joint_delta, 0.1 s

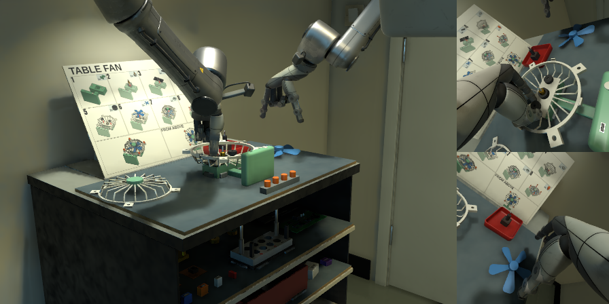R joints 78 60 -120 103 17 -34 107, 663 -261 113, 0 0 -100, 99 13 0, 73, tips 9 -10 133, 16 112 134, 7 47 80, -11 44 71. L joints 76 34 -116 97 16 -37 99, 622 5 62, 0 0 -100, -85 52 0, 8, tips 16 -33 134, 17 -66 135, 7 -48 69, -11 -45 62. Torso joints 833. Camera -245 675 346, 75 -62 -25, -64 -77 -2

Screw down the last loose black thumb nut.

R498500501499499501500501t500499499i500500500m500500500r500500500 L484464535522567299635501t500500500i500500499m500500501r500500500
